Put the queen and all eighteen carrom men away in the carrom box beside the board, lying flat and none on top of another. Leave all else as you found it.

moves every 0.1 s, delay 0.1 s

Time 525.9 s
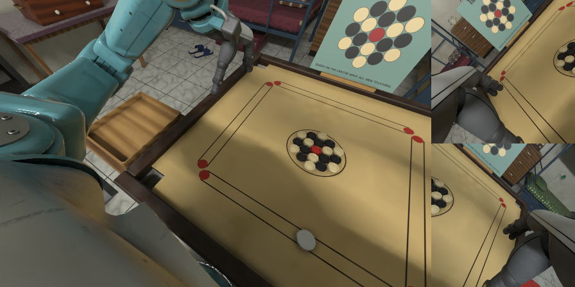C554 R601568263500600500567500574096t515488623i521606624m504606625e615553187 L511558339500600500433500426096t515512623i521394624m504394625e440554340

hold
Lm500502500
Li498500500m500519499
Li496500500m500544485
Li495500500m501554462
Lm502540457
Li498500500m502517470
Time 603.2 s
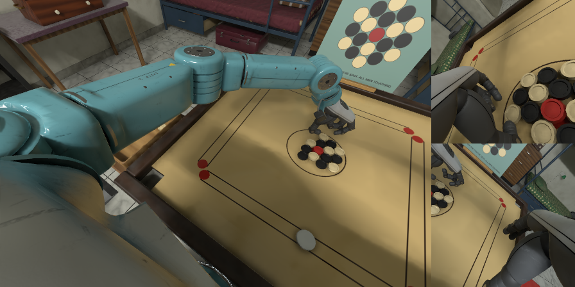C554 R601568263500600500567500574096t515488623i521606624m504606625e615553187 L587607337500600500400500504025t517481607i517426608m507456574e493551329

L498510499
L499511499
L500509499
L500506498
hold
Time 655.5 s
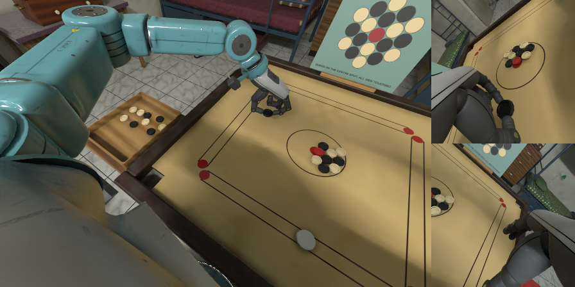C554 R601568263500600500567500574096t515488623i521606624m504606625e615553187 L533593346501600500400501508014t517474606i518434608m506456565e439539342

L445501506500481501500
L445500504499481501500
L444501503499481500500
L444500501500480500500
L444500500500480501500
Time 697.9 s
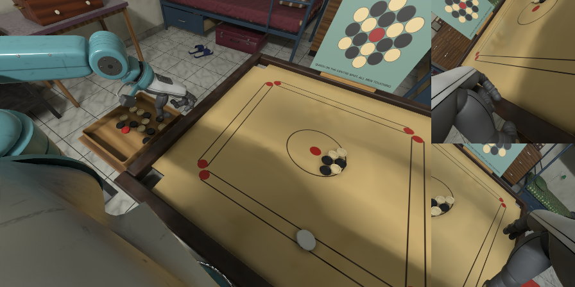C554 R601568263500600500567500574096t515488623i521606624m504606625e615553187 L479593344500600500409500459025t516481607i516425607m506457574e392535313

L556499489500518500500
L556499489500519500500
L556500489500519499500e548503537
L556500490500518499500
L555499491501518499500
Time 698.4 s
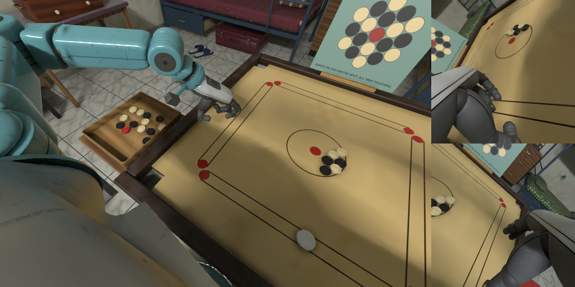C554 R601568263500600500567500574096t515488623i521606624m504606625e615553187 L509593338500600500400500490025t516481607i517425607m506457574e416538334

L555500490500518500500
L555500490500518500500
L556500490500517499500e559501513
L555500490500516499500
L555500490501515499500
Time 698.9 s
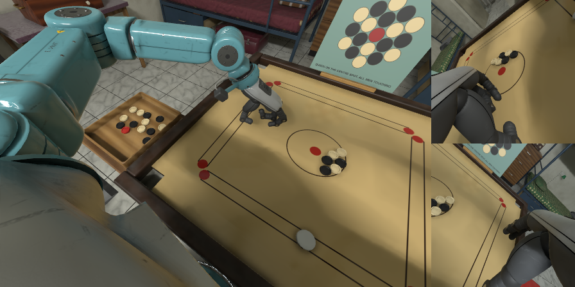C554 R601568263500600500567500574096t515488623i521606624m504606625e615553187 L538593333500600499403500523025t516481607i517425607m506457574e447539343

L554501489500513500500
L555501490500511499500
L555501490501509499500e558503488
L555502490501507499500
L555503490501504499500
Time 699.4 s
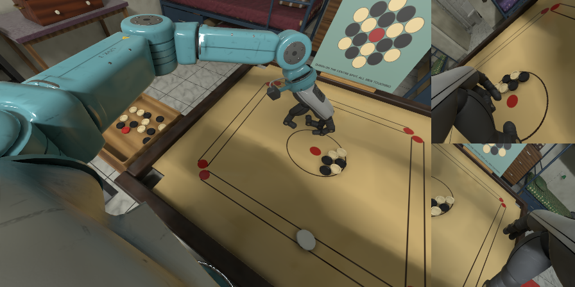C554 R601568263500600500567500574096t515488623i521606624m504606625e615553187 L567594328500600500410500543025t516481607i517425607m506457574e479542338

L554506490
L549510491
L542514493
L528521496
L516524499
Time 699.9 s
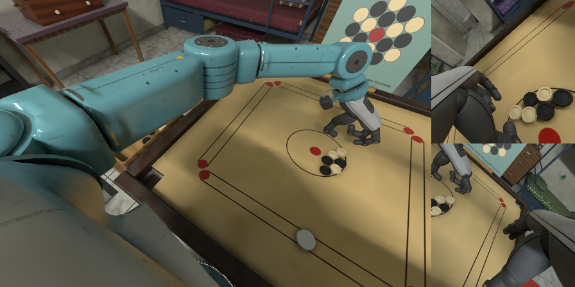C554 R601568263500600500567500574096t515488623i521606624m504606625e615553187 L592599323500600499411500546025t516481607i517425607m506457574e504546321

L506522502501500500500
L502516502
L500508501
hold
L500500501
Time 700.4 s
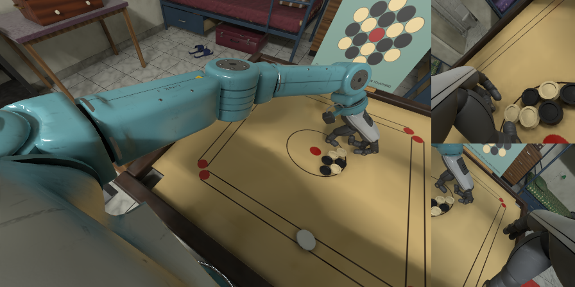C554 R601568263500600500567500574096t515488623i521606624m504606625e615553187 L595607323500600500411500546025t516481607i517425607m506457574e508550317

hold
hold
L500505500
L500510500
L500511499
L500509499
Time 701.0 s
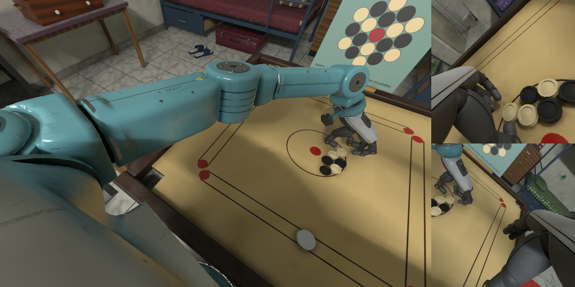C554 R601568263500600500567500574096t515488623i521606624m504606625e615553187 L595610323500600500411500546025t516481607i517425607m506457574e508552316

L500506499
L499504499
hold
hold
L500501500
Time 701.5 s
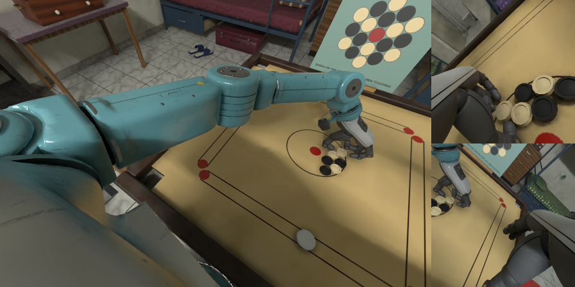C554 R601568263500600500567500574096t515488623i521606624m504606625e615553187 L595612322500600500411500546025t516481607i517425607m506457574e508553316

Lt501495500i501505501
hold
hold
Li500505500
L500501500500500500500i500505500
Lt500498500i500505500
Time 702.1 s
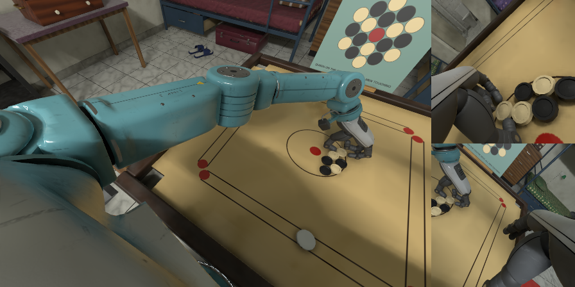C554 R601568263500600500567500574096t515488623i521606624m504606625e615553187 L595612322500600500411500546017t517476607i517432608m506457574e508553316

Lt500497499i500505500
Lt500500499i500501499
Lt500498499i500502499m500500497
hold
Lt500497499i500504499m500500497
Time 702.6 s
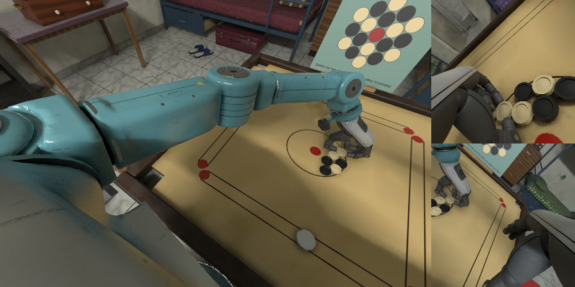C554 R601568263500600500567500574096t515488623i521606624m504606625e615553187 L595612322500600500411500546015t517475606i517434607m506457572e508553316

Lt500497499m500500497
Li501504499m500500497
Lm500500497
hold
L500500500m500500497
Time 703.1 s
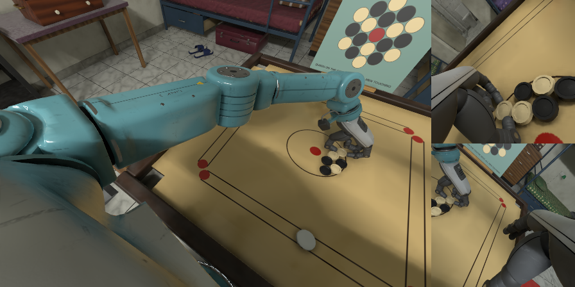C554 R601568263500600500567500574096t515488623i521606624m504606625e615553187 L595612322500600500411500546014t517474607i518434608m506457568e508553316

L500497500
L500494500
L500491500m500499499
L500490500e498492505
L500488500
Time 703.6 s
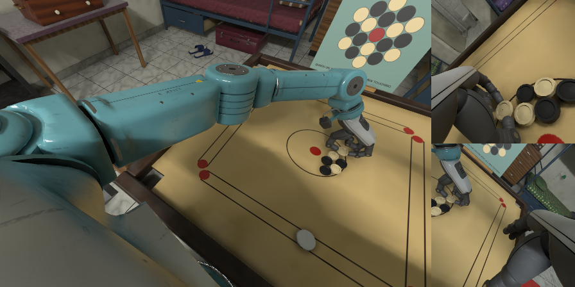C554 R601568263500600500567500574096t515488623i521606624m504606625e615553187 L595609322500600500411500546014t517474607i518434608m506456565e507551317

L499485501
L495479504
L488476509
L479478516
L470482523
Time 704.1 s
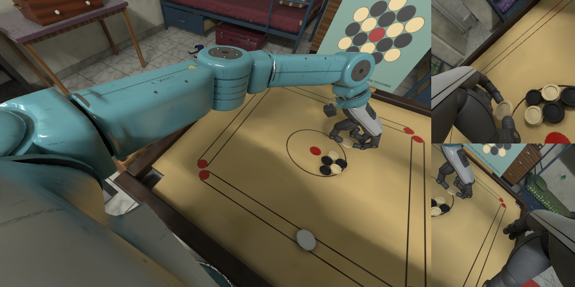C554 R601568263500600500567500574096t515488623i521606624m504606625e615553187 L591599325500600500411500546014t517474607i518434608m506456565e501545325

L462487528499498500500e460492529
L456491529499496500500
L453495529500493500500
L453496528500490501500
L452498526499486501500e447493517
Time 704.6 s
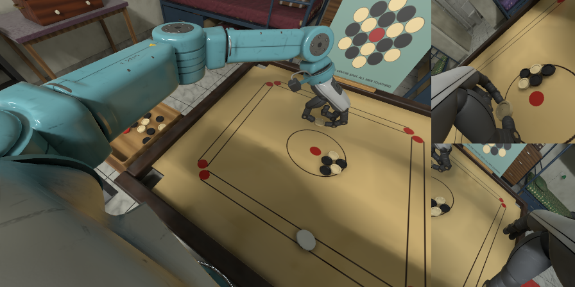C554 R601568263500600500567500574096t515488623i521606624m504606625e615553187 L570594339501600501408500538014t517474607i518434608m506456565e476543339

L452498525499483500500
L451499523500482500500
L449500521500481501500
L448500518499481501500
L448500516499481500500e446493496
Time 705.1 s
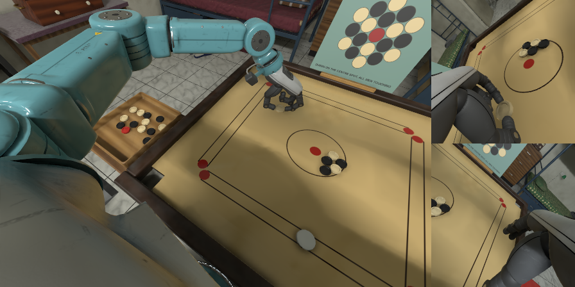C554 R601568263500600500567500574096t515488623i521606624m504606625e615553187 L544593352500600500400500507014t517474607i518434608m506456565e447540343

L447501514500481500500
L447501512500481500500
L446500509500481501500
L446500506500481501500
L446499503499480501500
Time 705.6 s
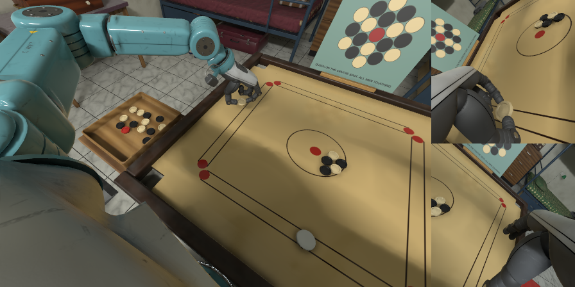C554 R601568263500600500567500574096t515488623i521606624m504606625e615553187 L515593358500600500404501472014t517474607i518434608m506456565e419538335

L446500501499480500500
L446500498500481500500
L445500495500481501500
L445500492500481501500
L446501490500481501500e463499458
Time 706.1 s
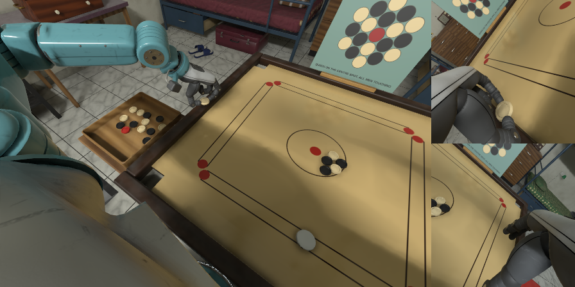C554 R601568263500600500567500574096t515488623i521606624m504606625e615553187 L486593357500600500420500440014t517474607i518434608m506456565e396536318

L447502488499481500500
L448502487499481500500
L447502484500483501500e473497448
L448504481500485501500
L450508479500489500500
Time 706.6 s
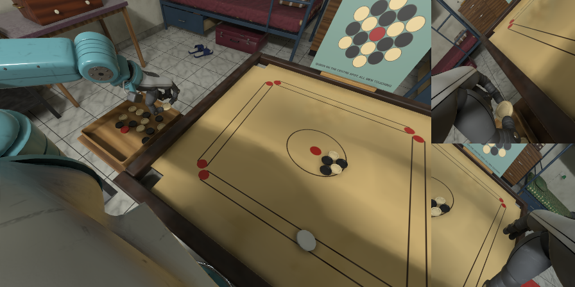C554 R601568263500600500567500574096t515488623i521606624m504606625e615553187 L458594349500600500444501417014t517474607i518434608m506456565e380535291

L451512478499492501500e487494441
L455519480
L462528482
L475535488e499505479
L489537495
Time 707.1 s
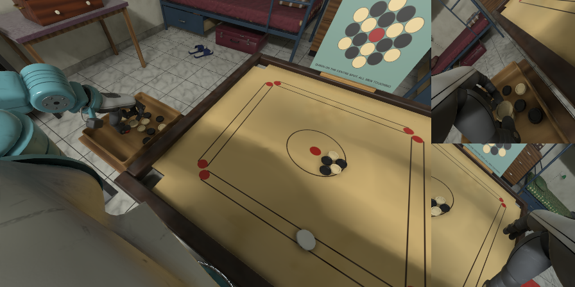C554 R601568263500600500567500574096t515488623i521606624m504606625e615553187 L437602340500600500453500412014t517474607i518434608m506456565e377532269

L497534499
L500528500
L500519500500499500500
L500512500
L500508500
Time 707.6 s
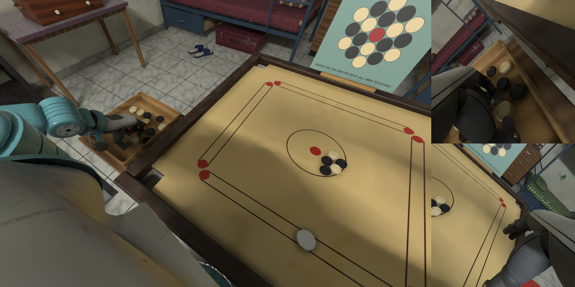C554 R601568263500600500567500574096t515488623i521606624m504606625e615553187 L434619338500600500453500412014t517474607i518434608m506456565e377541269

L500505501
hold
hold
hold
Lt500499500i500503499
Lt500501500i500501500
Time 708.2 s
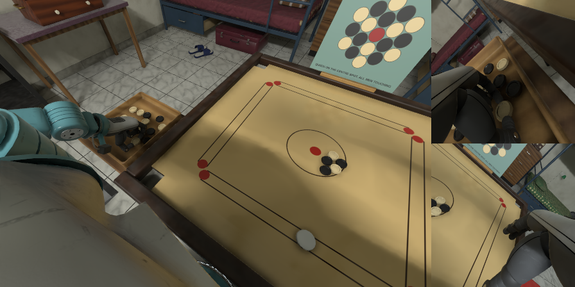C554 R601568263500600500567500574096t515488623i521606624m504606625e615553187 L434620338500600500453500412014t517474607i518434608m506456565e377541270

Li500499500
Lt500502500i500498500
Lt500502500i500497500
Lt500503500i500497500
Lt499503500i499495500
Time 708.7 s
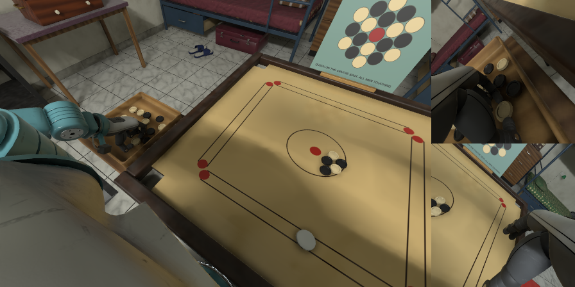C554 R601568263500600500567500574096t515488623i521606624m504606625e615553187 L434620338500600500453500412018t517477607i518431608m506456565e377541270

hold
Li500497500
Li500498500
hold
hold
L500497500i500501500
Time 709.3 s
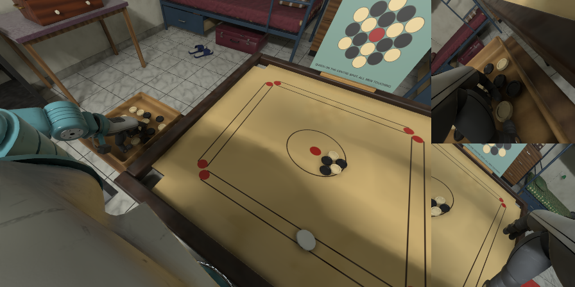C554 R601568263500600500567500574096t515488623i521606624m504606625e615553187 L434620338500600500453500412023t516479607i517426608m506456565e377541270

L500493500
L500487500m500501504
L500481500m500500506e499489495
L501473500m500500506
L503466501m500500505
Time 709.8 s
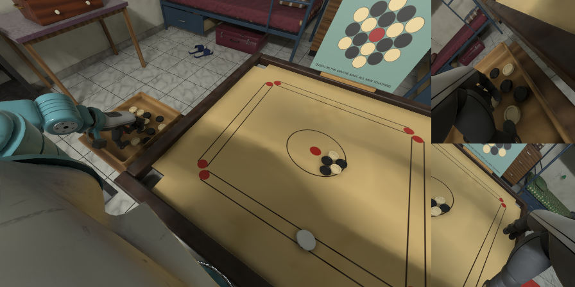C554 R601568263500600500567500574096t515488623i521606624m504606625e615553187 L434612338500600500453500412022t516479607i517427608m506456570e377536268

L513463506
L524464512500501500500m500500502e501495519
L535472517500503500500
L543481519500505500500m500500501
L548489520500507499500
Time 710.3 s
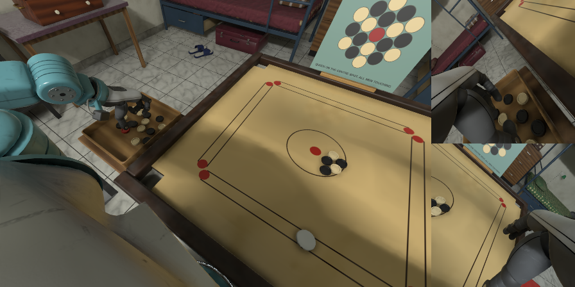C554 R601568263500600500567500574096t515488623i521606624m504606625e615553187 L448596345500600500450500414022t516479607i517427608m506456574e378533282

L550493519500510499500t500502500i499498500e517509557
L551496517500512500500
L551497516501513500500
L552498514501515500500
L552498512500516500500
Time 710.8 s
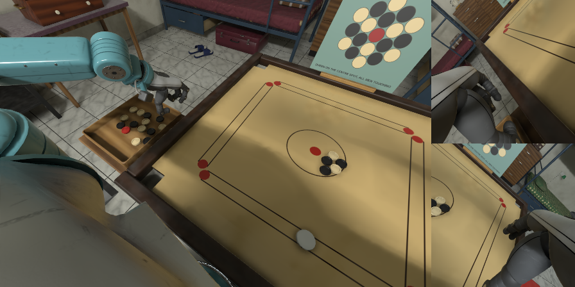C554 R601568263500600500567500574096t515488623i521606624m504606625e615553187 L475594354500600500432500427025t516481607i516425608m506456574e390536311

L553499509500517500500
L553499506500518499500
L553499503501519499500
L553499501501519499500
L554500498500520500500
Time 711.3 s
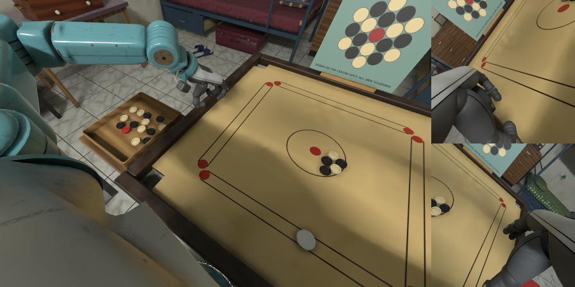C554 R601568263500600500567500574096t515488623i521606624m504606625e615553187 L503593357500600500412500453025t516481607i516425608m506456574e411538331

L553500496500520500500e545500525
L552500493500519499500
L552500491500518499500
L552500487500518499500
L551500484501517499500
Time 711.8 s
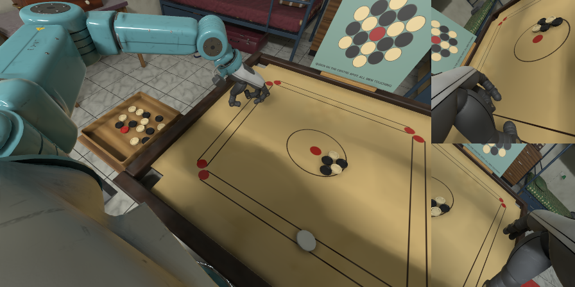C554 R601567263500600500567500574096t515488623i521606624m504606625e615552187 L531592352500600499401500487025t516481607i516425608m506456574e436537341

L551500482501516500500
L550500480500515500500e551501502
L549501478500513499500
L548501476500512499500
L547503474500510500500
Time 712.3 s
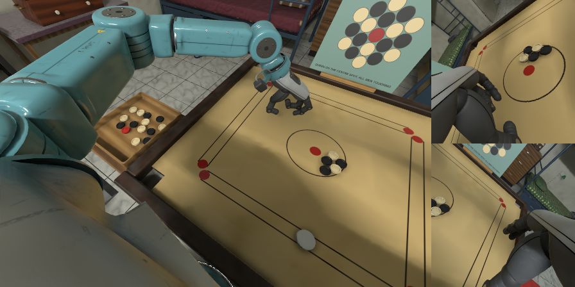C554 R601568263500600500567500574096t515488623i521606624m504606625e615553187 L557594342500600500401500513025t516481607i516425608m506456574e463540342

L546502473500507500500e546501490
L544503470500504499500
L542504469501502499500
L538507470
L534511472e534503483
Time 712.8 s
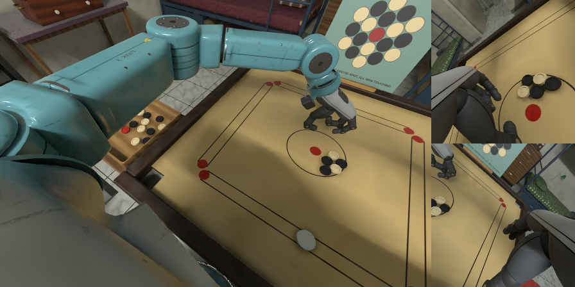C554 R601568263500600500567500574096t515488623i521606624m504606625e615553187 L580596326500600500402500521025t516481607i516425608m506456574e486542335

L525518479
L516523486
L507523493
L502519498
L499516500
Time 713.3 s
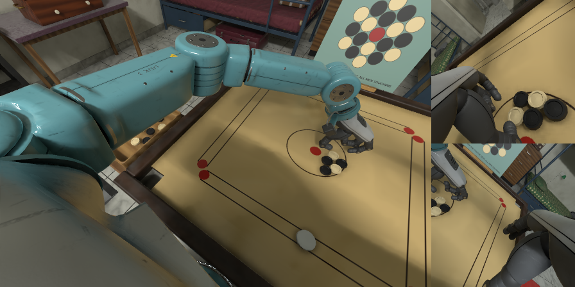C554 R601568263500600500567500574096t515488623i521606624m504606625e615553187 L588606319500600500402500521025t516481607i516425608m506456574e494547329

L499514501
L500511500
L500508499
L500506499
L500504499
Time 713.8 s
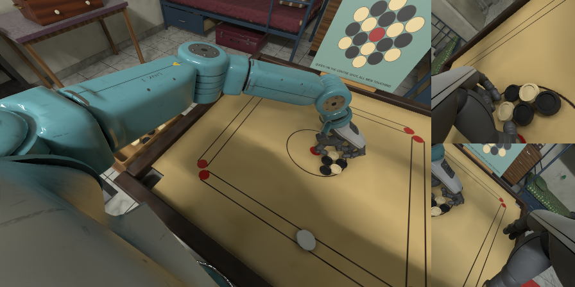C554 R601568263500600500567500574096t515488623i521606624m504606625e615553187 L587611319500600500402500521025t516481607i516425608m506456574e494550329

L500502500
hold
Lt500497499i500503500
Lt501495499i501505500
hold
Lt500498500i500505500
Li500505500
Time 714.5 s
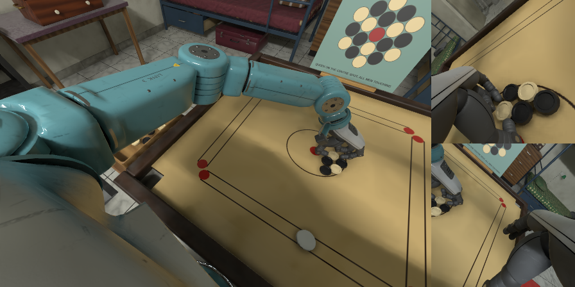C554 R601568263500600500567500574096t515488623i521606624m504606625e615553187 L587612319500600500402500521018t517477606i517430607m506456574e494550329

Lt500498500
Lt500501500i500500501
Lt500499500i500501500m500500499
L500499500t500498499i500502499m500500497
L500496500t500496499i500504499
L500492500m500500497
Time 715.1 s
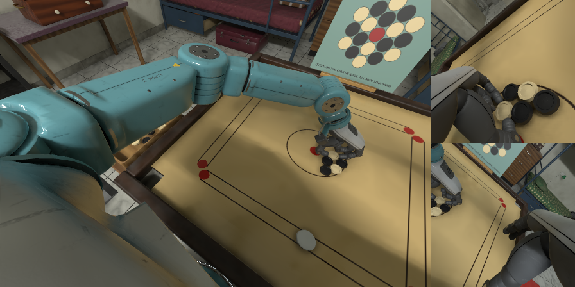C554 R601568263500600500567500574096t515488623i521606624m504606625e615553187 L587611319500600500402500521016t517476606i517433607m506456572e494550329

L500490500i501504499m500500497
L500489500m500500497
L500486500m500500497e500490501
L497482501m500500497
L492477503
